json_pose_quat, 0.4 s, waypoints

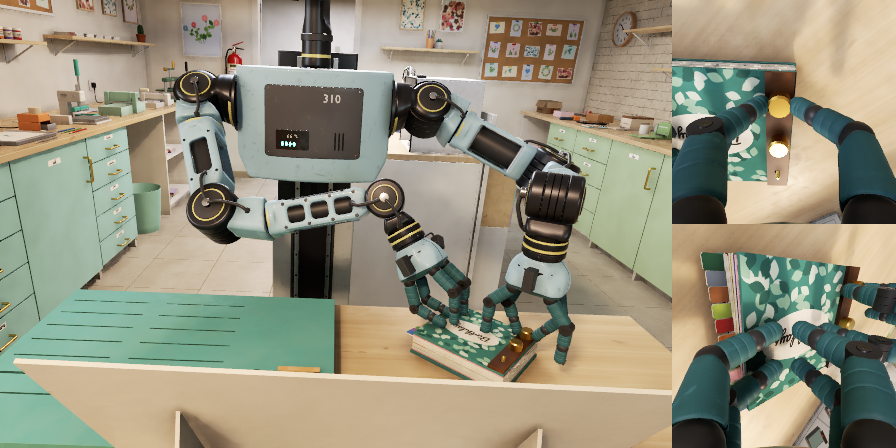R 395 248 53, 39 51 -77, 47 61 64, 6, tips 19 -9 129, 19 14 131, -19 14 131, -19 -9 129. L 452 351 57, 0 0 -100, 66 75 0, 14, tips 19 11 131, 19 -19 134, -19 -56 131, -19 56 131. Base. Camera 1062 40 441, -94 2 -33, 0 100 4
{"right": {"position": [0.395, 0.248, 0.053], "rotation": [0.110, 0.305, 0.890, 0.322], "gripper": 0.006, "thumb": [0.019, -0.009, 0.129], "index": [0.019, 0.014, 0.131], "middle": [-0.019, 0.014, 0.131], "ring": [-0.019, -0.009, 0.129]}, "left": {"position": [0.452, 0.351, 0.057], "rotation": [0.001, 0.350, 0.937, 0.000], "gripper": 0.014, "thumb": [0.019, 0.011, 0.131], "index": [0.019, -0.019, 0.134], "middle": [-0.019, -0.056, 0.131], "ring": [-0.019, 0.056, 0.131]}, "base": [0.000, 0.000, 0.000]}

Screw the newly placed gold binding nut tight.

{"right": {"position": [0.396, 0.248, 0.050], "rotation": [0.111, 0.305, 0.890, 0.321], "gripper": 0.012, "thumb": [0.019, -0.015, 0.131], "ring": [-0.019, -0.014, 0.130]}, "left": {"position": [0.449, 0.347, 0.057], "rotation": [0.001, 0.452, 0.892, -0.001], "gripper": 0.000, "thumb": [0.019, 0.000, 0.125], "index": [0.019, -0.010, 0.131]}}
